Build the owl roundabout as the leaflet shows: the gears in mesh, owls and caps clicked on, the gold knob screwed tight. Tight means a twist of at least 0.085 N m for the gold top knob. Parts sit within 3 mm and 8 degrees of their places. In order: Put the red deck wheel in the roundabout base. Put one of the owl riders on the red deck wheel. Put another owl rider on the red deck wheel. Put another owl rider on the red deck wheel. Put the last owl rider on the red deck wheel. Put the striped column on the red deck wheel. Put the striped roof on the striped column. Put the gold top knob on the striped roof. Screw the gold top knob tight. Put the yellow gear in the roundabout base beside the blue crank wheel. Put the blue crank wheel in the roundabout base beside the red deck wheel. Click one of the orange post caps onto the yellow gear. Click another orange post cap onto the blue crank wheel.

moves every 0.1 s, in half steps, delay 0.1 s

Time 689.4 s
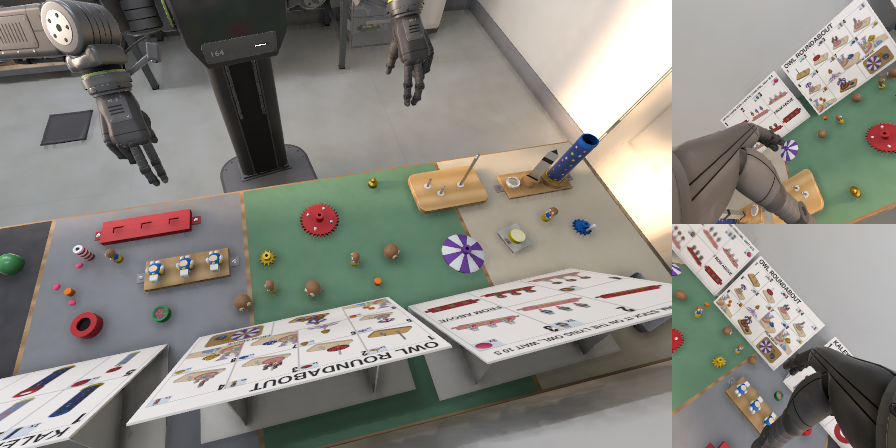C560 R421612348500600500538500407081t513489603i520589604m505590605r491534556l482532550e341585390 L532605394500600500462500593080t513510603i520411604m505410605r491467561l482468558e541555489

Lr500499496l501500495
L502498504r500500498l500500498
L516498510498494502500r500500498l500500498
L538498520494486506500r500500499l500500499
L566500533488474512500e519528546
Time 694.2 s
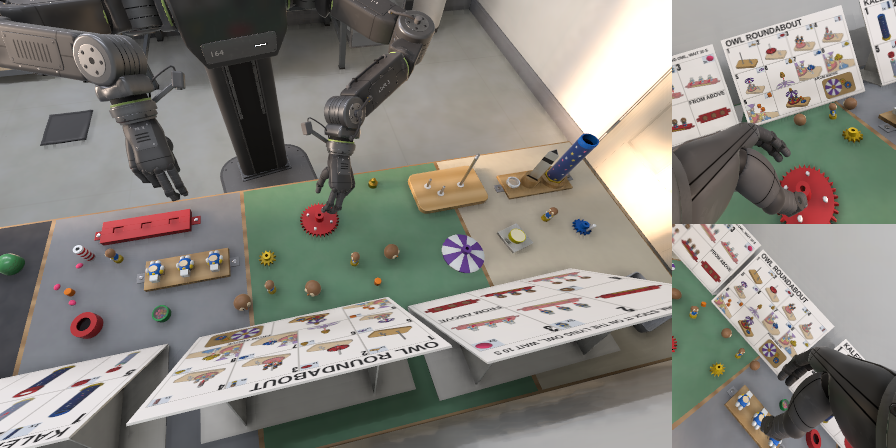C560 R432622339500600501536501407043t513512605i520567605m505567605r491534555l482532550e351580385 L494660360461591484463500593042t513488605i520435606m505433605r492467556l482467550e546615452

R569560447498504498500t500503500 L492524500t500498500i500502500m500504500r500499500l501500500
R571562447498504498500t500509499i500496500m500494499r500500499l501500499 L494526500t500492499i500507499m500506499r500500499
R571562445t500501500i500499500m500499500r501500500l501500500 L494526500500498498500t499505501i501498501m500500501r500500501l500500501
R571566447498504498500t499500500r501500500 L494528500
R571566445t500498500i500501500r500500501 L494526500
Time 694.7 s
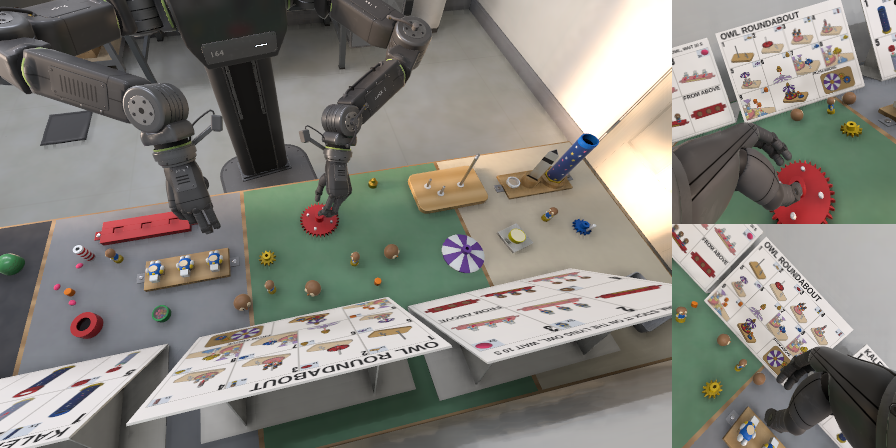C560 R444633330500600501534501406033t513517604i520562605m505563605r492534555l482532550e363582380 L493665359461591484462500593031t513482604i520439605m505437605r492466555l482467550e545618451

R571566445498504498500t500499500 L494526500i500499500
R571566445 L494524502
R569566449498504500500 L496526502
R563572453 L496526502
R556576459 L498526500
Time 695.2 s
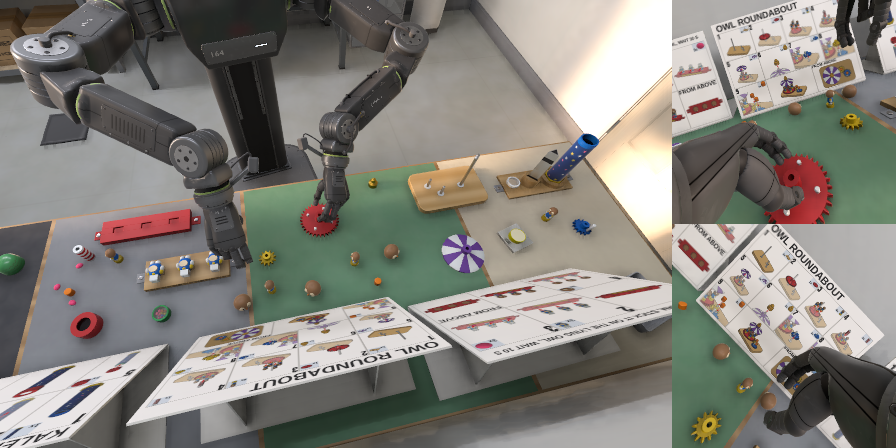C560 R458646319500600501532501405036t512515604i520563605m505564605r492534556l482532550e381590376 L492670359462591484462500592035t512484604i520437605m505437605r492466555l482467550e543621450

R544580465498502498500 L498524500
R532576472 L498522502
R522564480 L496516502
R514550488 L496512502
R508530494 L498506502
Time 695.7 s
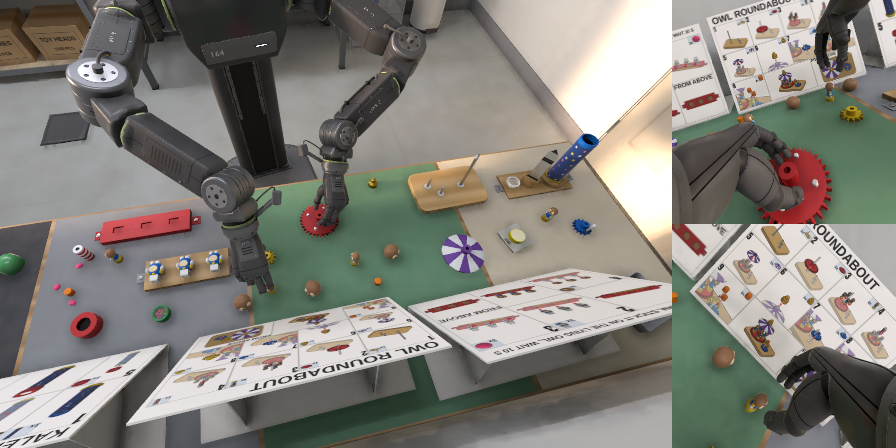C560 R466660312500600501531501405036t512515604i520563605m505564605r492534556l482532550e395600376 L492675359462591484462500592035t512484604i520437605m505437605r492466555l482467550e543623450

hold
hold
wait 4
R498498504
R496498504
hold
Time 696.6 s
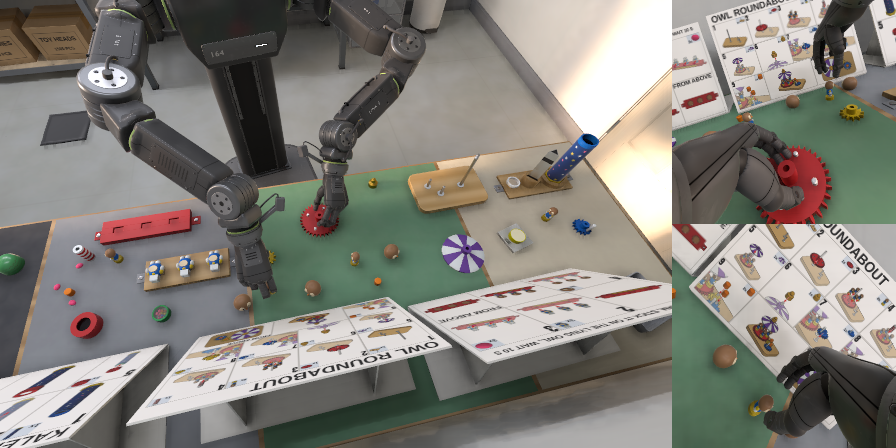C560 R467663311500600500531500405036t512515604i520563605m505564605r492534556l482532550e397602376 L492675359462591484462500592035t512484604i520437605m505437605r492466555l482467550e542624450

hold
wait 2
R498500502
R498506502
R498512500
R498520500
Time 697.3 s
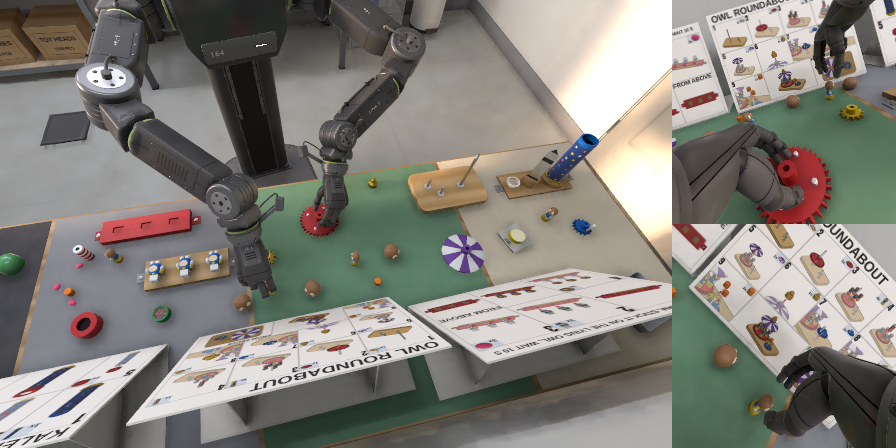C560 R466663312500600500531500405036t512515604i520563605m505564605r492534556l482532550e397603376 L492675359462591484462500592035t512484604i520437605m505437605r492466555l482467550e542624450

R498524500 L500498500
R500528500
R500528500
R498526500 L500498500
R498520502
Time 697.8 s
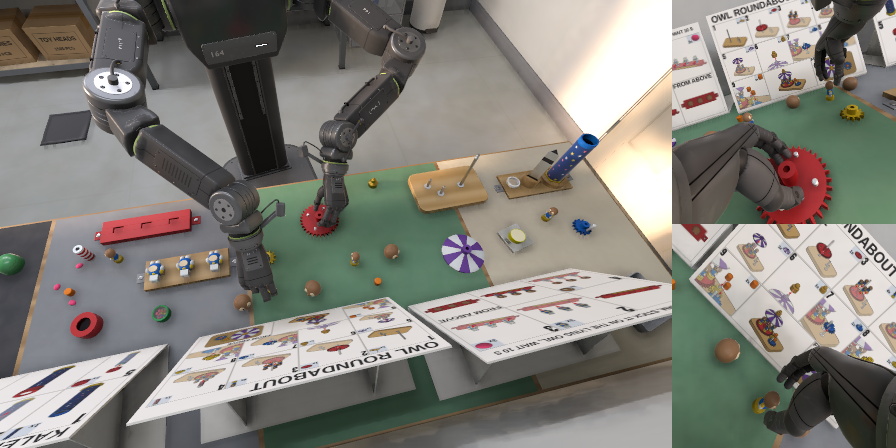C560 R467669311500600500531500405036t512515604i520563605m505564605r492534556l482532550e399606376 L492675359462591484462500592035t512484604i520437605m505437605r492466555l482467550e542624450

R498514500
R498508502
hold
hold
hold
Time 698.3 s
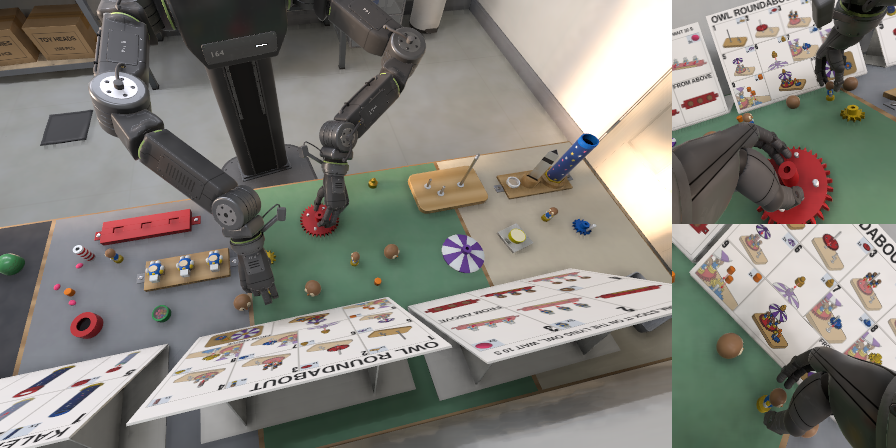C560 R467671311500600500531500405036t512515604i520563605m505564605r492534556l482532550e399607376 L492675359462591484462500592035t512484604i520437605m505437605r492466555l482467550e542624450

Rt500503500i500497500m500497500 Lt500497500i500503500m500503500
Rt500505500i500495500m500495500 Lt500495500i500506500m500505500
Ri500495500m500495500 Lt500495500m500505500
Rt500504500i500495500m500495500 Lt500495500i500506500m500505500
Rt500504500i500495500m500495500 Lt500496500i500506500m500505500
Rt500504500i500495500m500495500 Lt500496500i500506500m500505500
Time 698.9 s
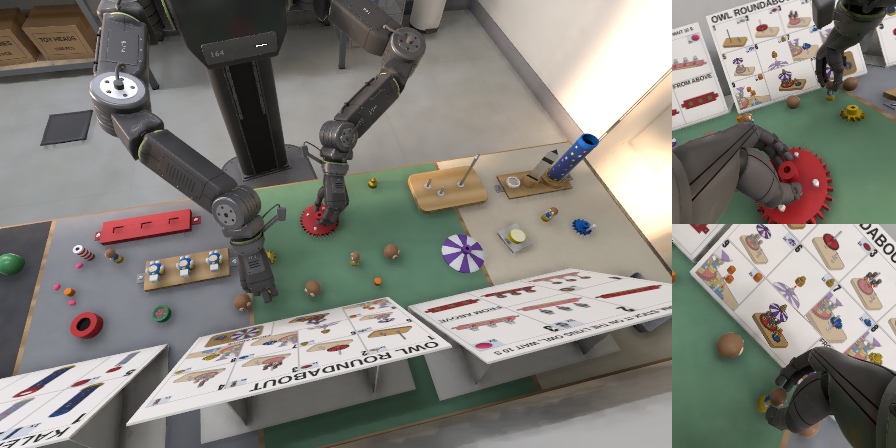C560 R467671311500600500531500405024t513520604i520557605m505557605r492534556l482532550e399607376 L492675359462591484462500592022t512478605i520444606m505443605r492466555l482467550e542624450

Rt500504500i500495500m500495500 Lt500496500i500506500m500505500
Rt500504500i500495500m500495500 Lt500501500i500506500m500505500
Rt500499500m500495500 Lt500496499i499503499m500502499
Rt500504499m500498499r500500499 Lt501488497i499505498m500504498r500500498l501499498
Rt501512497i499495498m500496498r500500498l500500498 Lt502480494i498506497m500506497
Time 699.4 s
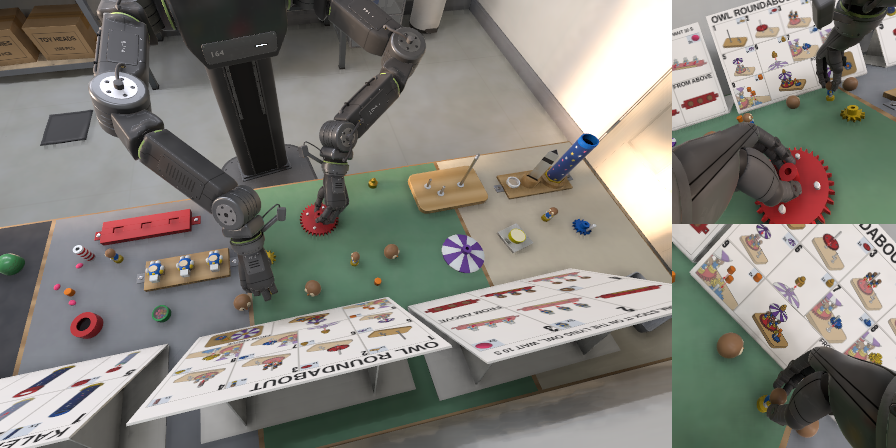C560 R467671311501600500531500405017t513522605i520552606m505552606r492534556l482532550e399607376 L492675359462591484462500592017t512478605i520450606m505448606r492466555l482467550e542624450

Rt502520494i499493497m500494496r500500497 Lt502480494i499508497m500507497r500500497
Rt502519494l501500498 Li498510497m499509497l500500498
Rt502519494i498490497m499492496r500500498l501500498 Lm499509496r500500498
Rm499491497r500500498 Lt502488496i499507498m499507497r500500498l500500498
Rr500500498l500500498 Lm500507497r500500498l500500498
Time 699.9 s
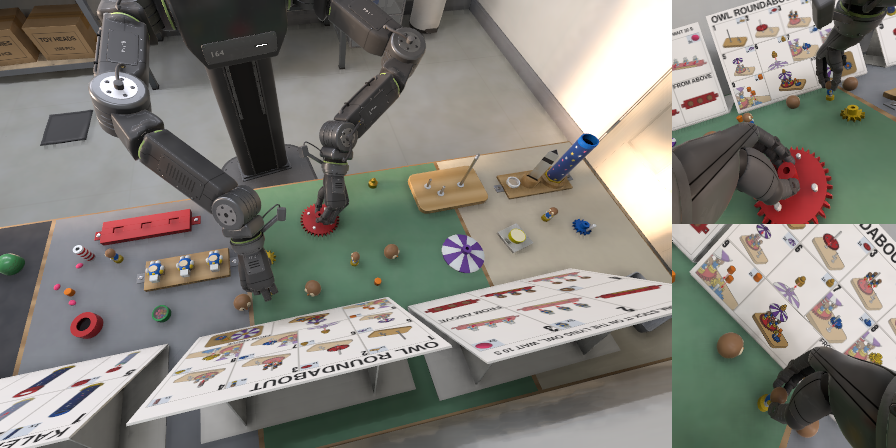C560 R467671311500600500531500405014t512525604i520552605m505552605r492534553l483533548e399607376 L492675359462591484462500592014t512475604i520449606m505447605r492466552l482467547e542624450

Rr500500498l500500498 Lt502487496r500500498
Lr500500498l500499498
Rr500500498l500500498
Lr500499498l500499498
R498492502 L500494502
R498486502r500501498l500501499 L500488502
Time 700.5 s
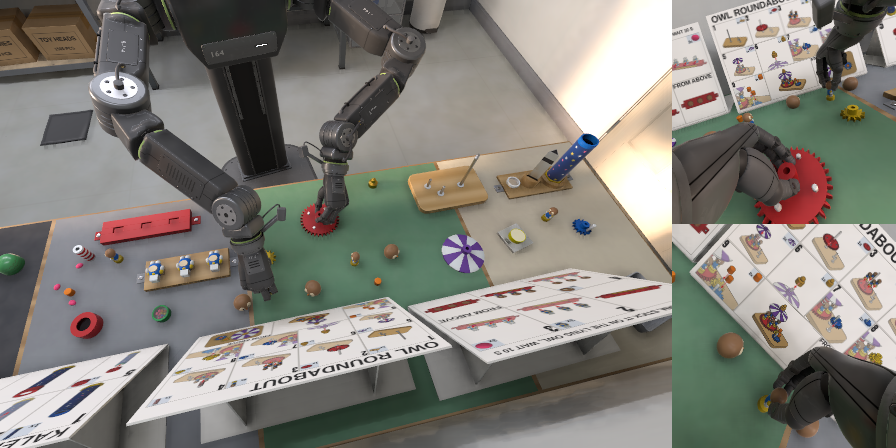C560 R467671311500600500531500405014t512525604i520551606m505551605r492534549l482533544e399607376 L492675359462591484462500592014t512476604i521450606m505447605r492466548l482465544e542624450

R498474502 L498478502
R498464504 L498472502r500499499e504482498
R496456510 L498464504e504478496
R496452520500498500500 L498456506e508472500
R490450538500492500500r499501499l500501499 L496450512
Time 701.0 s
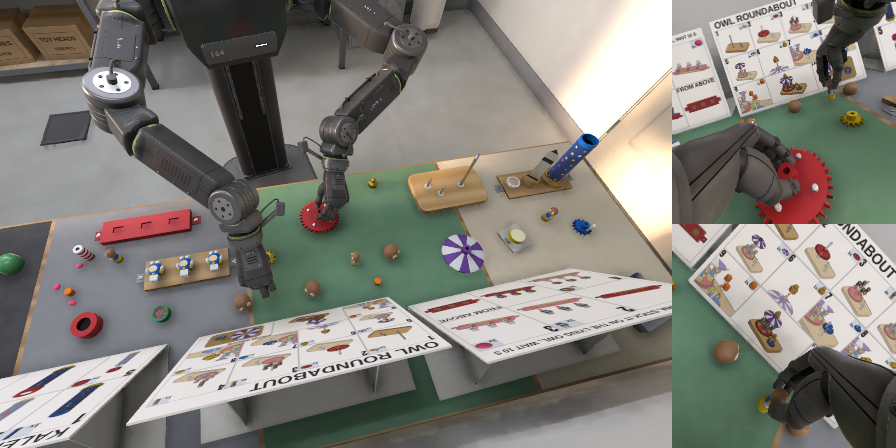C560 R466665312501600500531500405014t512525604i520551606m505551605r492534548l482534544e397603376 L492670359462591484462500592014t512475604i521450606m505447605r492464547l482465543e543621450

R487450556500486500500 L496444520
R481452572500480500500 L496442530
R477456582502478500500 L496438538
R475466588502476502500 L497438546
R477478594502474502500 L497436548500502500500t503485495i498507497
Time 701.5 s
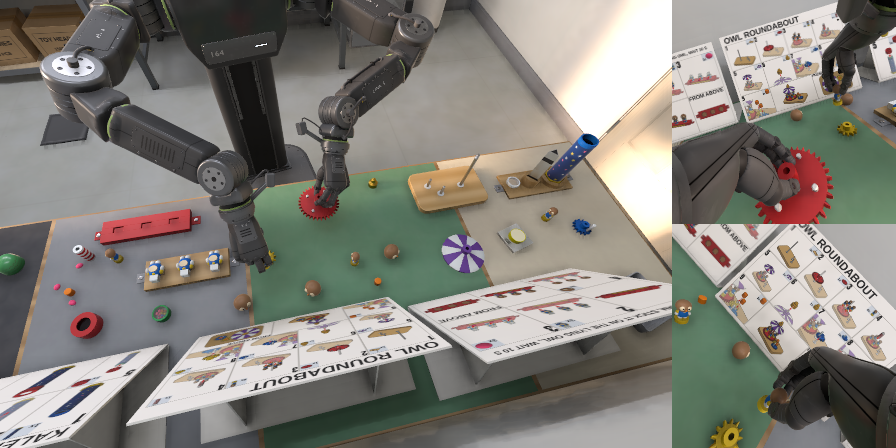C560 R464657322501600499540499409014t512525604i520551606m505551605r491535547l482535543e387597375 L492660363462591484462500592014t512475604i521450606m505447605r492464547l482465543e546617452

R477488598502474502500 L495436550t503483495i498508497m500508497
R479492598502472500500 L493436550t503481494i498509497m500509496
R477496600502472500500 L493434550t503482494
R477498600502472500500 L495432550m499509496e516464526
R475498602502472500500 L495432548e514464524
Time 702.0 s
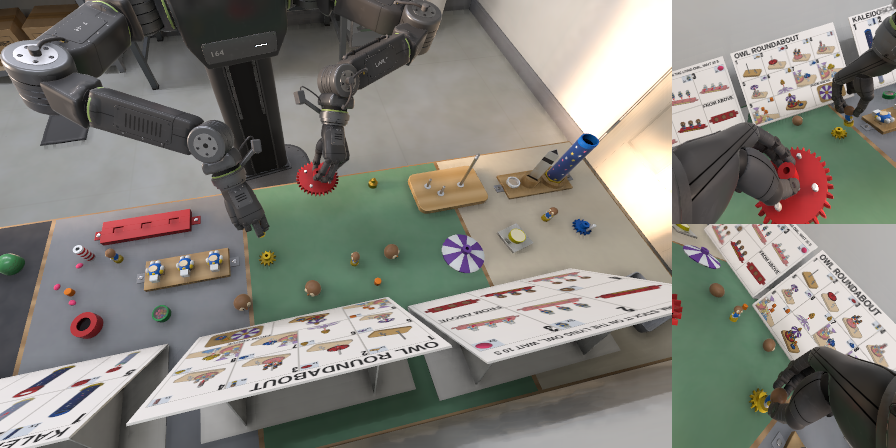C560 R459655341500600499556499417014t512525604i520551606m505551605r491535547l482535543e375593376 L491648373462591484462501593014t513475604i520450606m506447605r492464547l482465543e550611458

R475498600502472500500 L497432548e514466526
R477498596502474500500 L497438544e514470526
R481498586502476500500 L496444540e510472520
R483500570502480500500 L496456534
R487500552502484500500 L496464526
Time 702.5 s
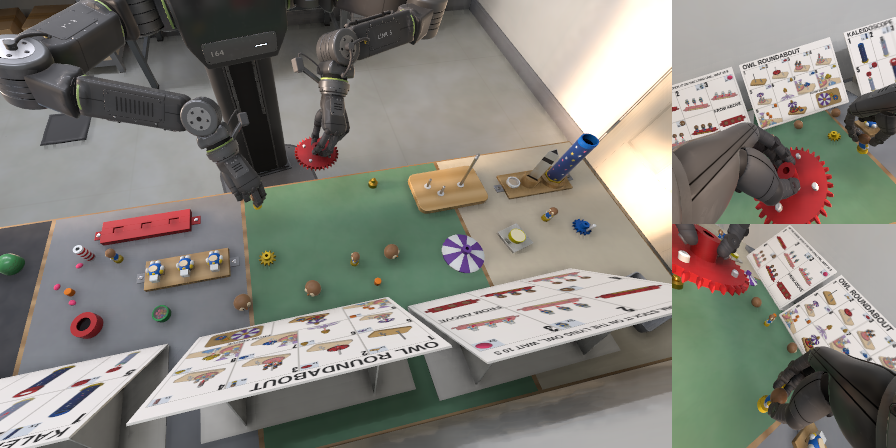C560 R455654359500600499569499428014t512525604i520551606m505551605r491535547l482535543e365592377 L490636381462591484462501593013t513475604i520450606m505447605r492464547l482465543e552605463

R490500534 Lt502485496i498508497m500508497
L500488508500500502500t502488497i498507498m500506498
hold
L500498502t502487496
hold
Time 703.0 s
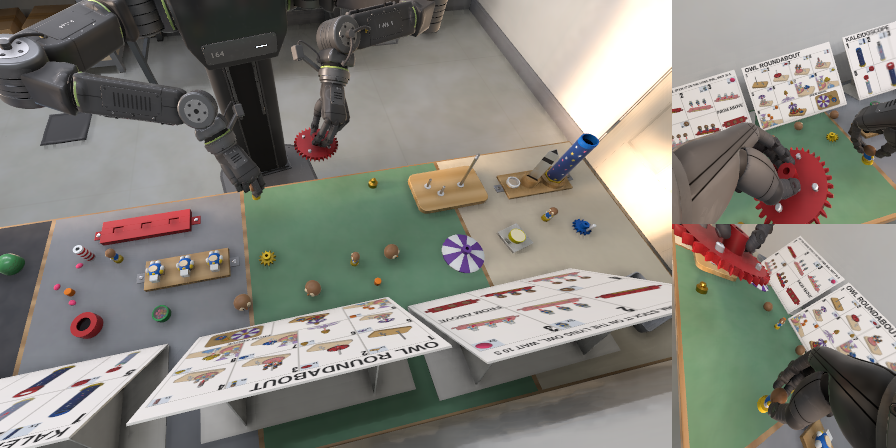C560 R454654364500600500573500432014t512525604i520551606m505551605r491535547l482535543e362592378 L490632384461591484462500593014t513475604i519449606m505447605r492464547l482465543e553603465

hold
hold
hold
B500504499
B501512498
B502521497
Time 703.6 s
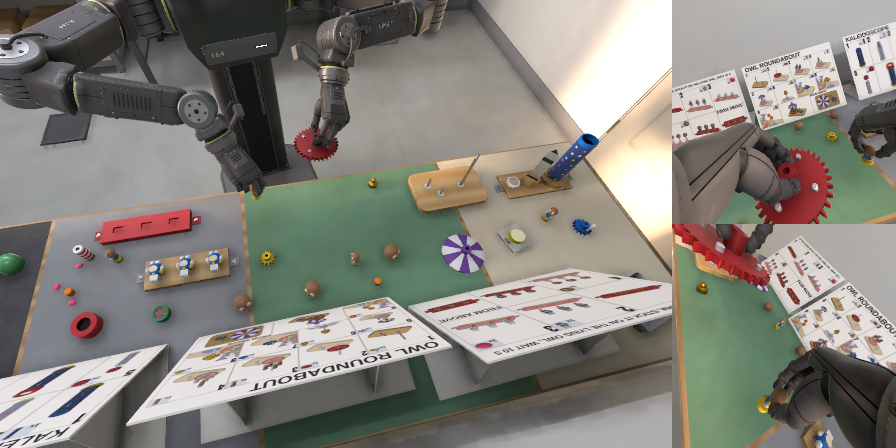C560 R454654364501600501573500432014t512525604i520551606m505551605r491535547l482535543e363592378 L490632384461591484462500593014t513475604i519449606m505447606r492464547l482465543e554603465

B502530496
B502538494
B503545493
B504552492
B504558491
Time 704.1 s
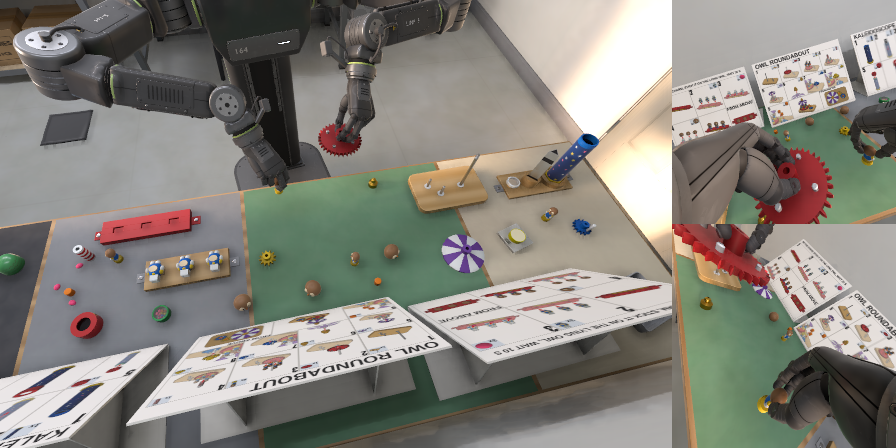C560 R471654370501600500572500430014t512525604i520551606m505551605r491535547l482535543e381592386 L508632389461591485464500593014t513475604i519449606m505447606r492464547l482465543e574603469

Lt501488496m500507497 B505564490
B505568489
L502498504 B505571489
B505572489
B506573488
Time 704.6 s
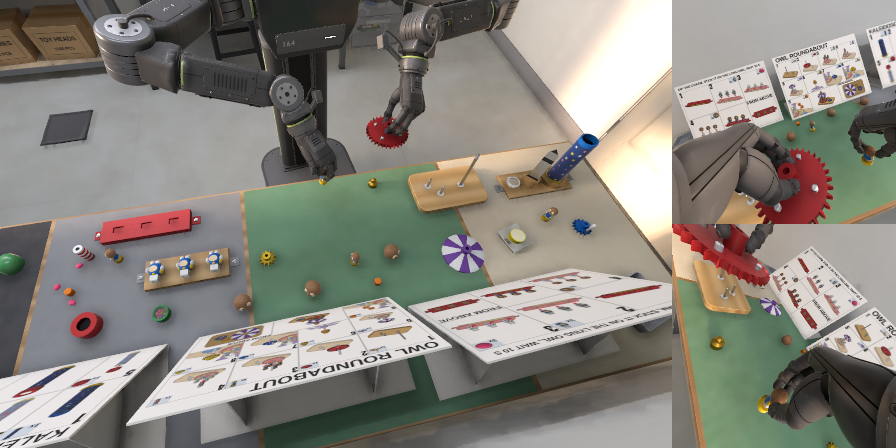C560 R497654378500600500569500428014t512525604i520551606m505551605r491535547l482535543e404592396 L535633395460591486468500595014t512475604i519450606m505447605r492464547l482465543e599603473

B506574488
Rt503518494i498489496r500501500l500501500 B505573489
B505570489
B505566489
B504562490
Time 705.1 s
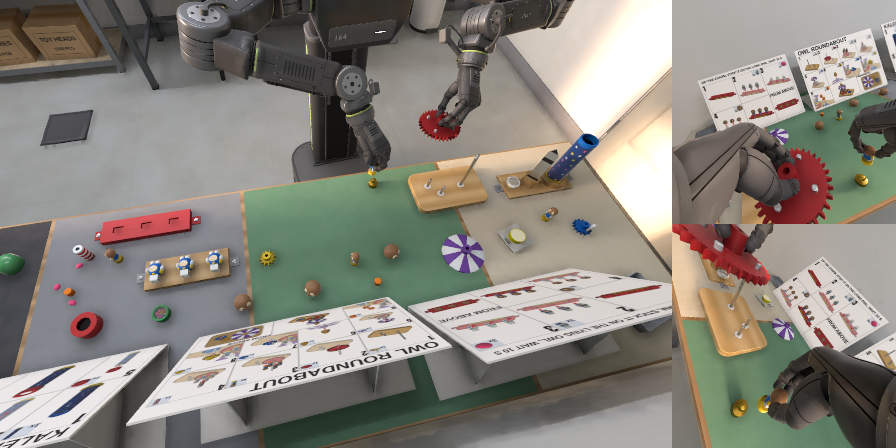C560 R531654387500600500566500425014t513524604i519551606m505551605r491536547l481535543e441592410 L569632403459590488472500596014t512475604i519450606m505447605r492464547l482465543e640603477

R496500500500500500500 B504556492
B504550492
B503543493
B502535494
B502526496
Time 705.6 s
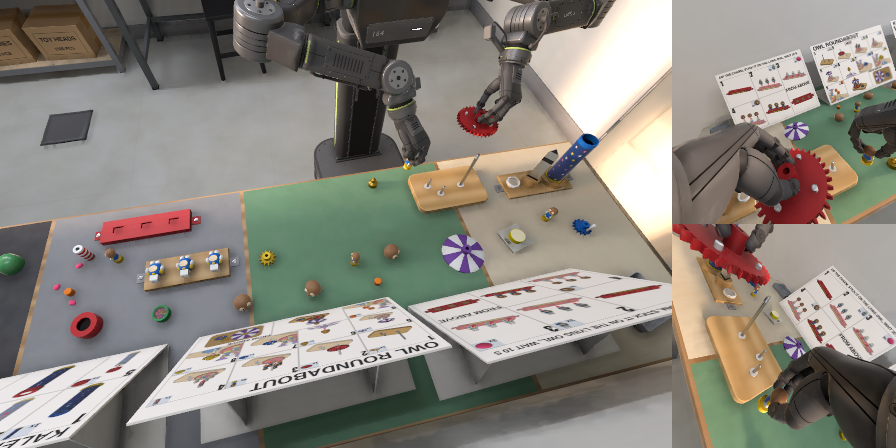C560 R551654391500600500564500423014t513524604i519551606m505551605r491536547l481536543e460592416 L589633406459590489474500597014t512475604i519450606m505447605r492464547l482465543e660603478

B501518498
B501509499
hold
hold
hold
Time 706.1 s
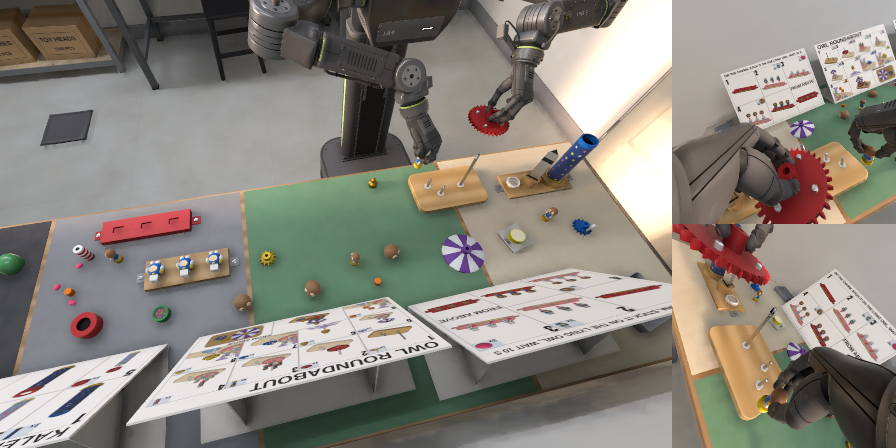C560 R556654392500600500563500423014t513524604i519551606m505551605r491536547l481536543e467592418 L594632407459591489475500597014t512475604i519450606m505447605r492464547l482465543e668603479

hold
hold
L498500496
L494502486
L490504474498498498500
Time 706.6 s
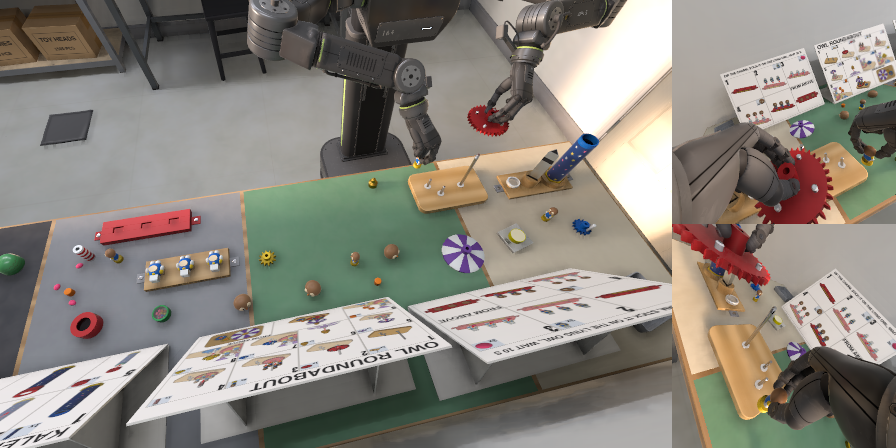C560 R556654392500600500564500423014t513524604i519551606m505551605r491536547l481536543e467592418 L594633406459591489475500597014t512475604i519450606m505447605r492464547l482465543e668603479

L488504464498496496500
L481506452498496496500
Rt501518494m500493497 L479506444498496496500
L477508440496496496500t501487497
L477510442496494496500t501485496i500507497m499508497
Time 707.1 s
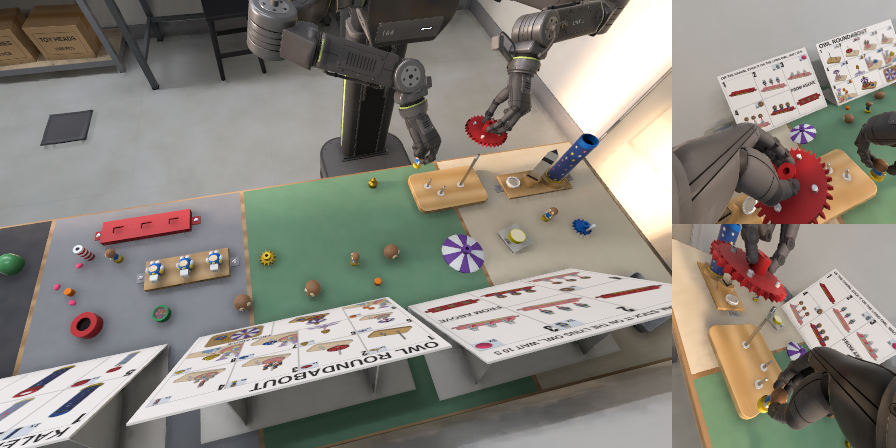C560 R556654392500600500563500423014t512525604i519551606m505551605r491536547l481536543e467592418 L591634397461591488473501596014t512476604i519450606m505447605r492464547l482465543e662604470

L481514450t502483495i499508497m499509496
L485516458t502482494i499508497
L490518470498498498500
L492518480
L494516488t502485496i499507498m500508497
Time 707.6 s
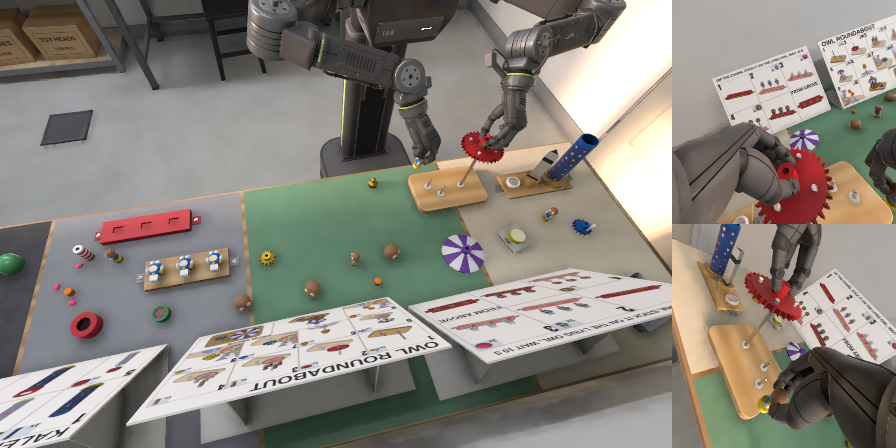C560 R556654392500600500563500423014t512525604i519551606m505551605r491536547l481536543e467592418 L588637388463592486471503596013t512475604i520450605m505447605r492464547l482465543e658606464

L496512492t502488497i499505498m500507497
hold
hold
hold
hold
hold
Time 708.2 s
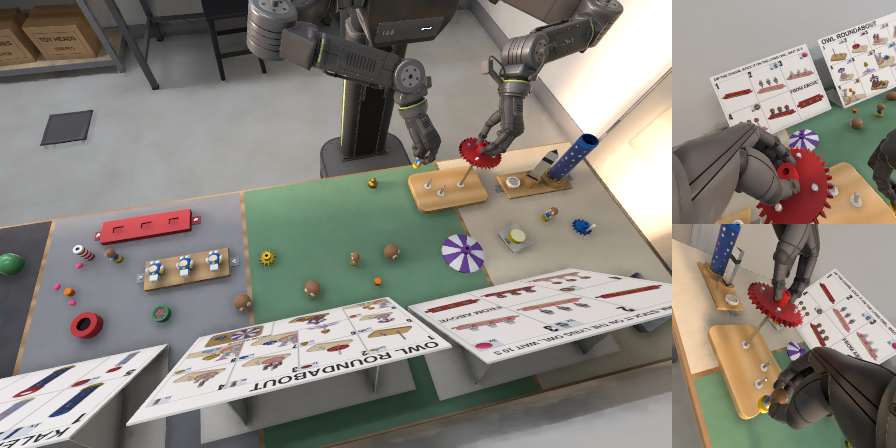C560 R556654392500600500563500423014t512525604i519551606m505551605r491536547l481536543e467592418 L588639387463592485471503596014t512476605i520450605m505448605r492464547l482465543e657607463

hold
L500500500
hold
L498502500502500498500
Rt503518495 L498504500
L498504502
L500506502500500500500
L500508504
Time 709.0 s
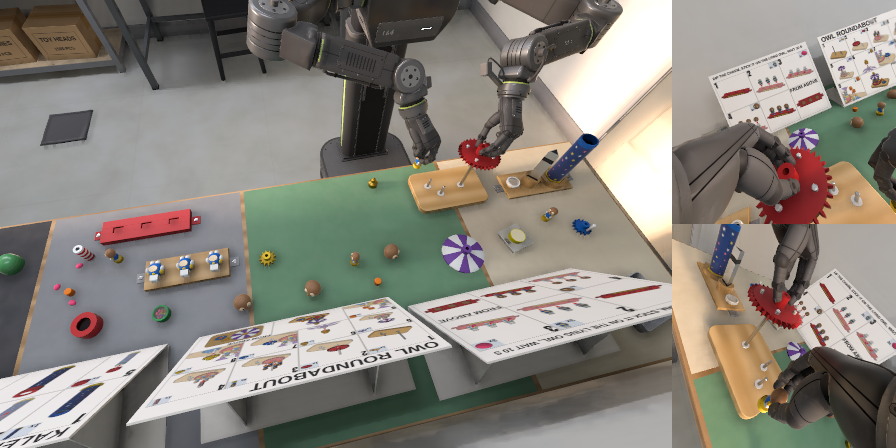C560 R556654392500600500563500423014t512524605i519551606m505551605r491536547l481536543e467592418 L587640386464592486471503596014t512476605i520450605m505448605r492464547l482465543e656607463

L500510504e500498500
L500512502
L500512500
L500514500
L498514502
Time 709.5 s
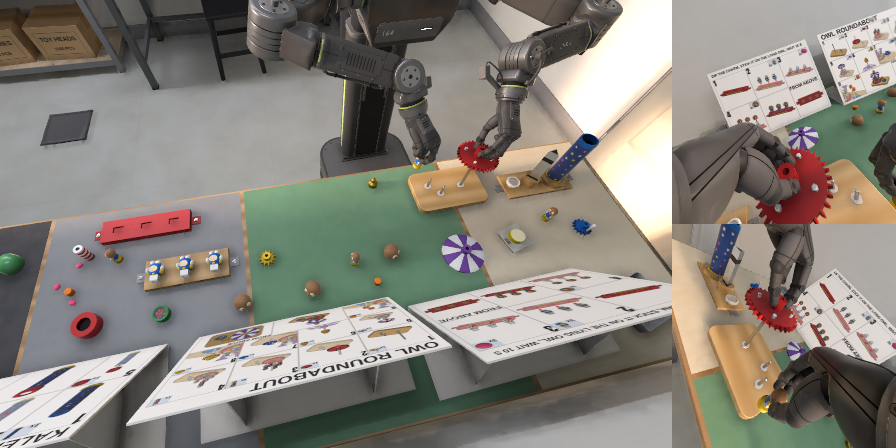C560 R556654392500600500563500423014t512524605i519551606m505551605r491536547l481536543e467592418 L587642387464592486471503596014t512476605i520450605m505448605r492464547l482465543e656607463

L498514502
L498514502
L500516502
L500516502
L502516502
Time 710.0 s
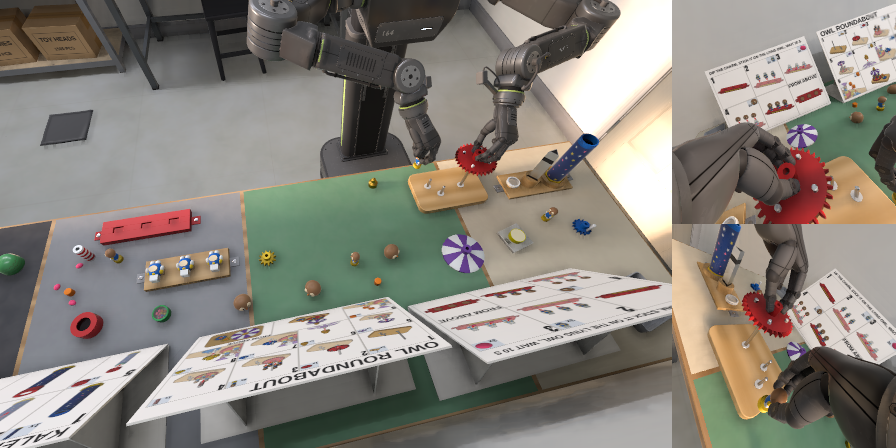C560 R556654392500600500563500423014t512524605i519551606m505551605r491536547l481536543e467592418 L587646387464592486471503596014t512476605i520450605m505448605r492464547l482465543e656608463

L502514502
L500514502
L500514502
L500514502
L500514502
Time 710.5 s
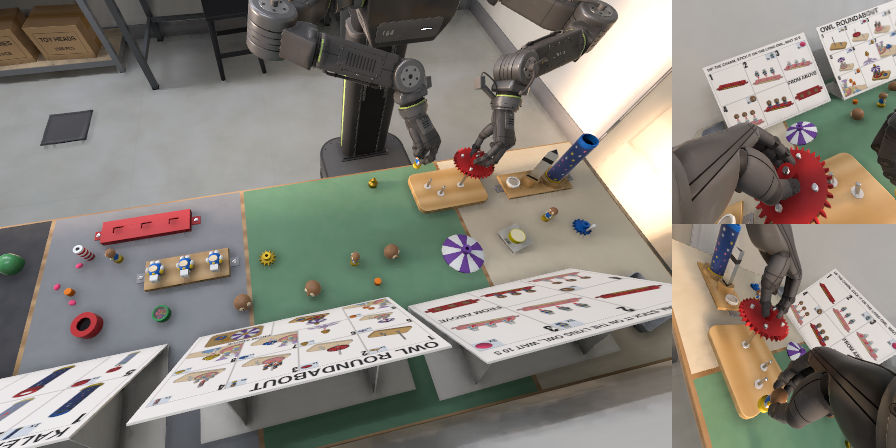C560 R556654392500600500563500423014t512524605i519551606m505551605r491536547l481536543e467592418 L587649387464592486471503596014t512476605i520450605m505448605r492464547l482465543e656610463

L500514502
L500514502
L500512500
L500510500
hold
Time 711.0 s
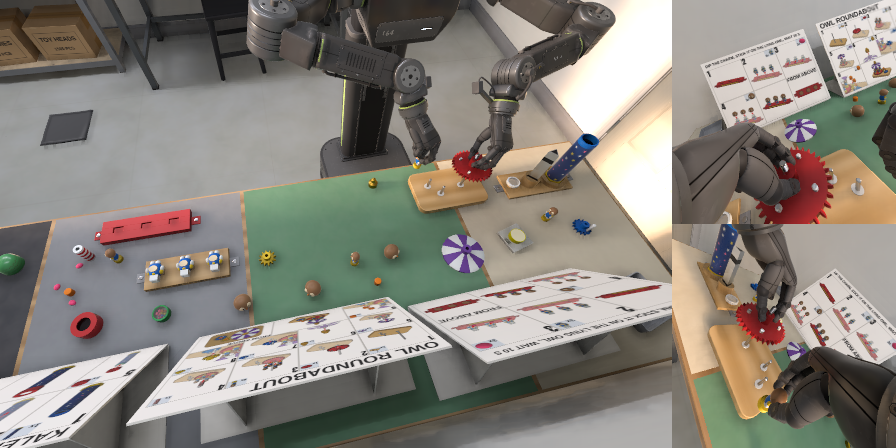C560 R556654392500600500563500423014t512524605i519551606m505551605r491536547l481536543e467592418 L587652387464592486471503596014t512476605i520450605m505448605r492464547l482465543e656612463

Lt502486496
hold
hold
L500500502
L500502502t502485495i499506498
L498506502
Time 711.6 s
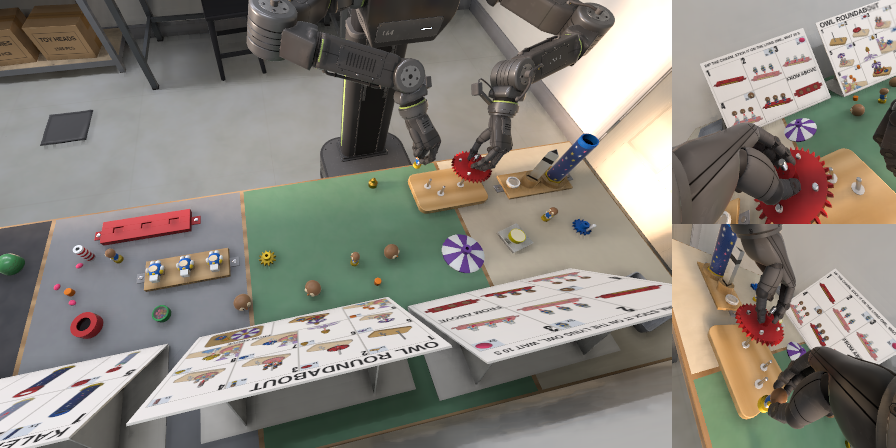C560 R556654392500600500563500423014t512524605i519551606m505551605r491536547l481536543e467592418 L587652387464592486471503596014t513476605i520450605m505448605r492464547l482465543e656612463

L498510502t501487496
L498514502
L498516502
L498516502
L498514502
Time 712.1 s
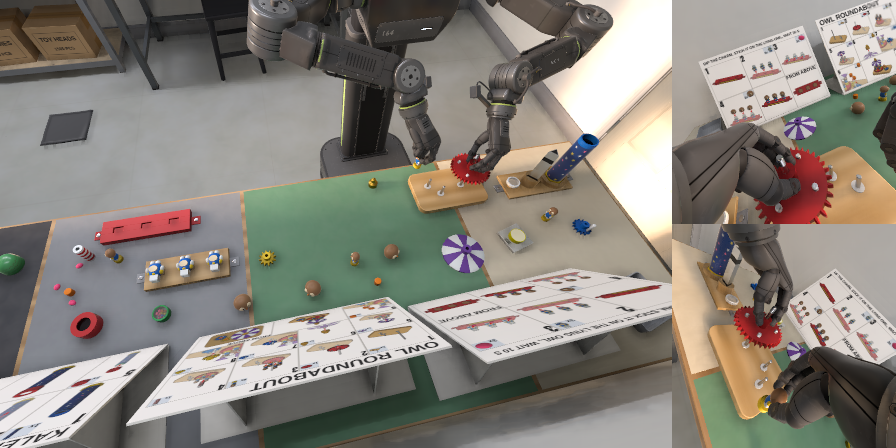C560 R556654392500600500563500423014t512524605i519551606m505551605r491536547l481536543e467592418 L587655387464592486471503596014t513475604i521450605m505448605r492464547l482465543e656614463

L500514502
L500514502
Rt504518494 L500514500
L500514500
L500514502
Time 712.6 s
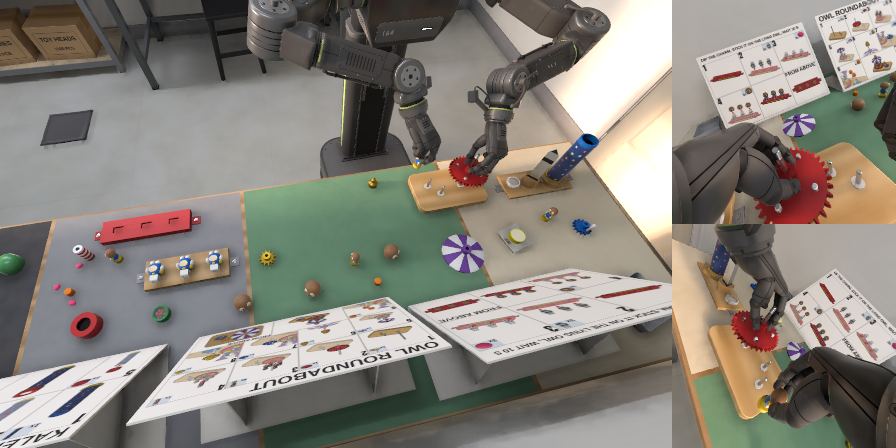C560 R556654392500600500563500423014t512524605i519551606m505551605r491536547l481536543e467592418 L587658387464592486471503596014t513475604i521450605m505448605r492464547l482465543e656615463

L498514502
L498516502
L498514502
L498514502
L498514502
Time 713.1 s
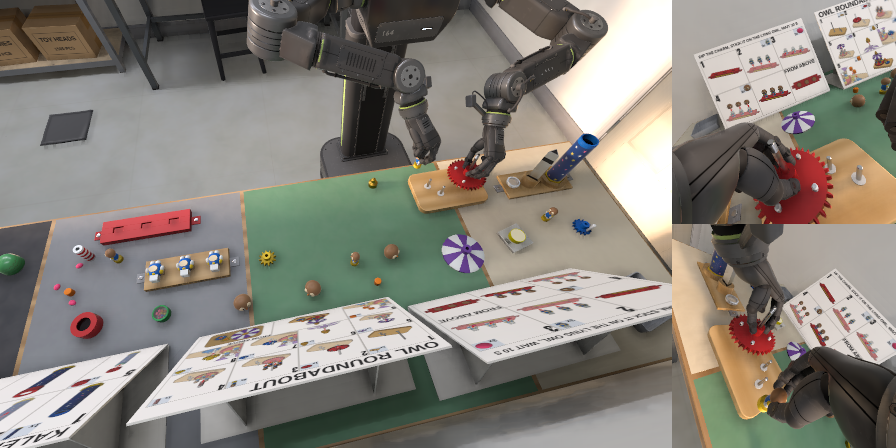C560 R556654392500600500563500423014t513524605i519551606m505551605r491536547l481536543e467592418 L587661387464592486471503596014t513476604i521450605m505448605r492464547l482465543e656617464

Rt502518494 L498516502
L498516502e498502498
L498516502
L498514502
L498514502
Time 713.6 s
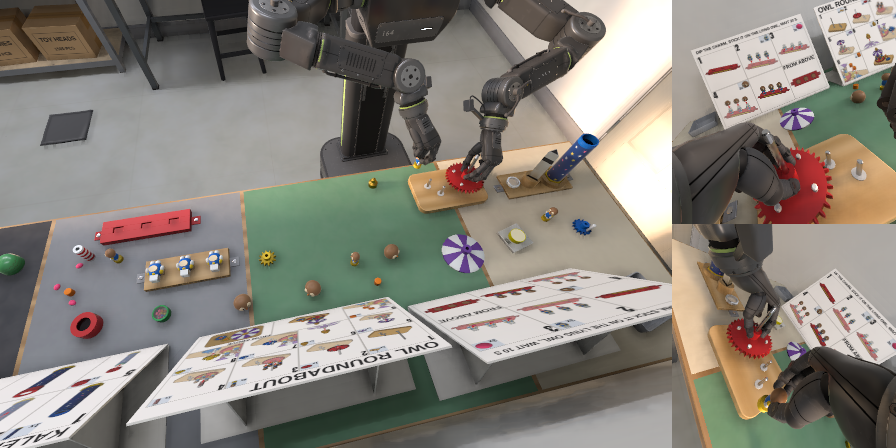C560 R556654392500600500563500423014t513524605i519551606m505551605r491536547l481536543e467592418 L587664387464592486471503596014t512475604i521450605m505448605r492464547l482465543e655618464

L498514502
L498514502
L498514502
L498514502
L498516502
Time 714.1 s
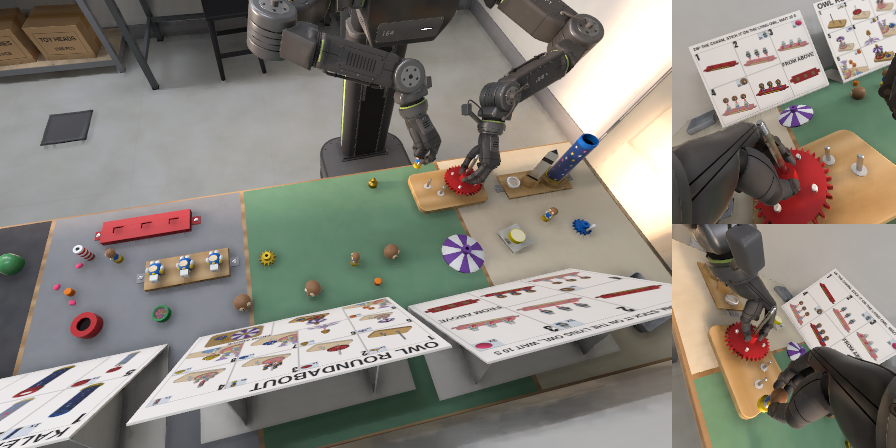C560 R556654392500600500563500423014t513524605i519551606m505551605r491536547l481536543e467592418 L587667387464592486471503596013t512475604i521450605m505448605r492464547l482465543e655620464

L500514502t502486496i498506498
L500512502t502484495i498507498m500508497
L500510502
Lt501487496i499505498m500506497
L500504502
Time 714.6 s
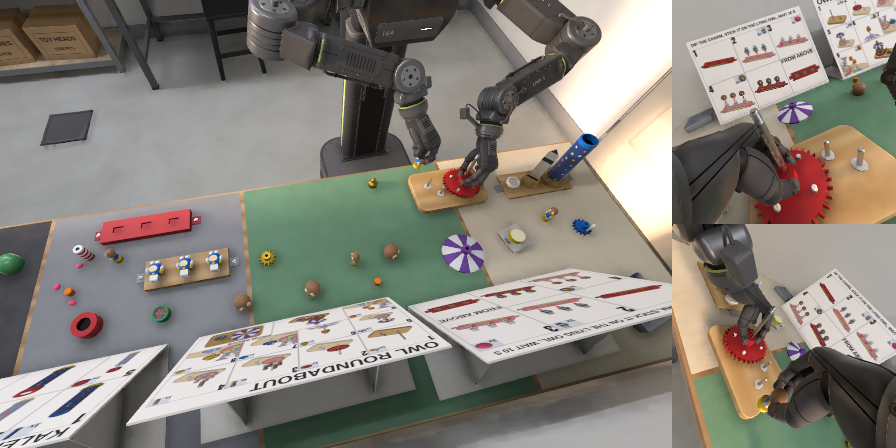C560 R556654392500600500563500423014t513524605i519551606m505551605r491536547l481536543e467592418 L587670387464592486471503596013t512475604i520450605m505448605r492464547l482465543e655621464

L500504502
hold
Rt501518494 L500502502
L500502502
Li499506498
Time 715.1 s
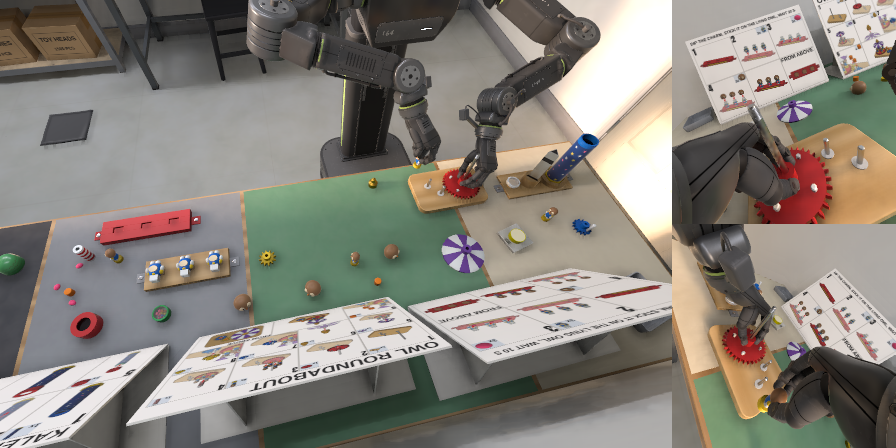C560 R556654392500600500563500423014t512525605i519551606m505551605r491536547l481536543e467592418 L587670387464592486471503596013t512475604i520450605m505447605r492464547l482465543e655622464

Lt502486496i498507498m500508497
L500502502t502484495i498508498m500509497
Lt502483494i498509497
L500498502
hold
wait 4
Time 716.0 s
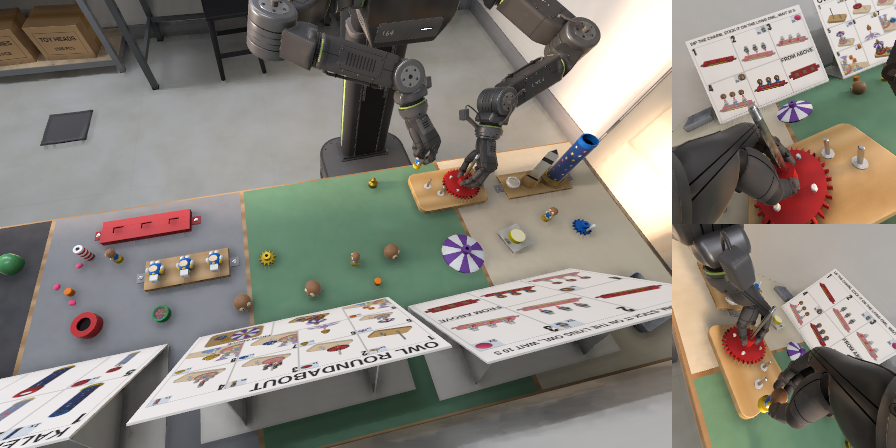C560 R556654392500600500563500423014t512525605i519551606m505551605r491536547l481536543e467592418 L587670387464592486471503596013t513474604i520450605m505447605r492464547l482465543e655622464

L500500502t501489497i499506498m500506498
Lt500497500i500501500m500502500
Lt500501500i500499500m500499500
Lt500501500i500499500m500499500
Lt500501500i500498500m500498500
Rt503518494 Lt500502500i500498500m500497500
Lt500507500i500491500m500493500r500500501l500500501
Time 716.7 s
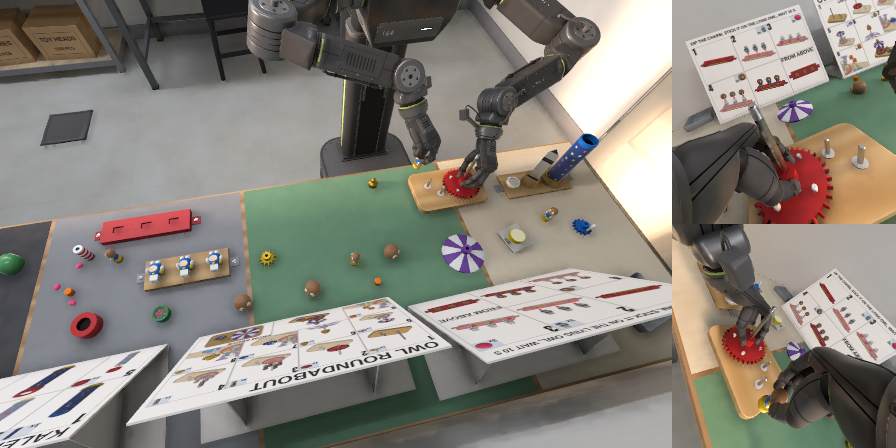C560 R556654392500600500563500423014t512525605i519551606m505551605r491536547l481536543e467592418 L587671387464592486471503596018t513477604i520448606m505445606r492464547l482465543e655622464

Lt500509500i500489500m500492500r500503503l500501503
Lt500506500r500501505
Lr500501503l501501504
Lr500500502l500500503
Lr500500502
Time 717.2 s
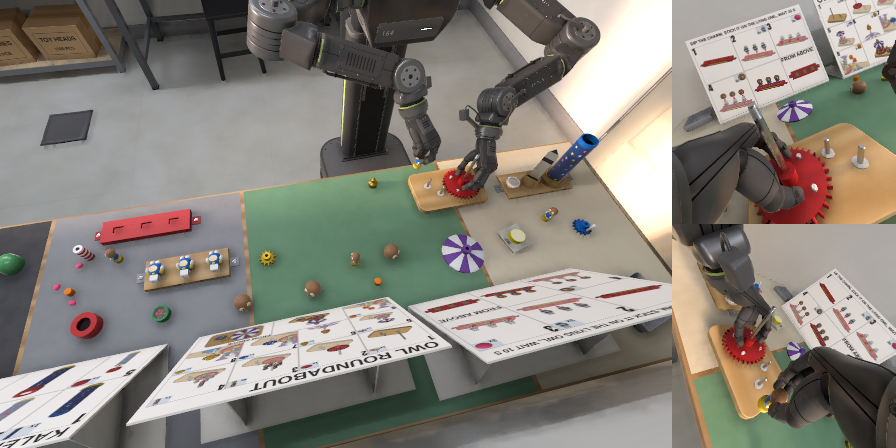C560 R556654392500600500563500423014t512525605i519551606m505551605r491536547l481536543e467592418 L587671387464592486471503596035t512485604i520437606m505437606r492466551l482466546e655622464

hold
Lr500500502l500500501
Lr500500503l501501502
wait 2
L504496504
L510494506
L520490508
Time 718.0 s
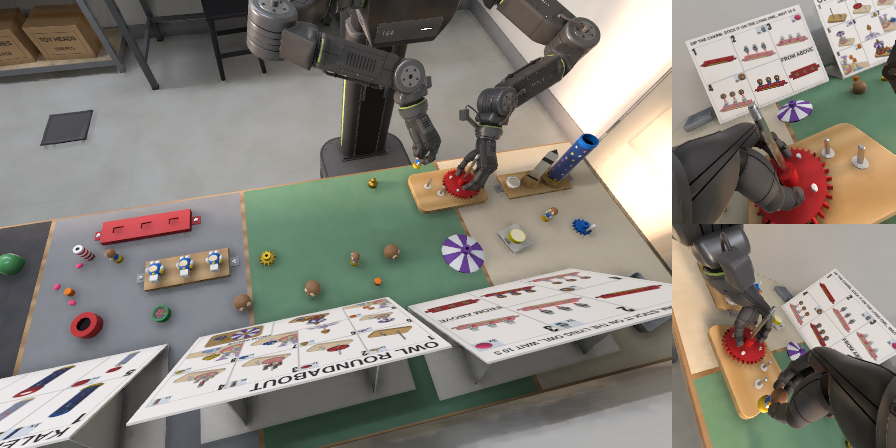C560 R556654392500600500563500423014t512525605i519551606m505551605r491536547l481536543e467592418 L587671387464592486471503596036t512485604i520436606m505437606r492466556l482467550e655622464

L528488510
L538484512
L542480511
L544476507502496496500
L544470501504492492500
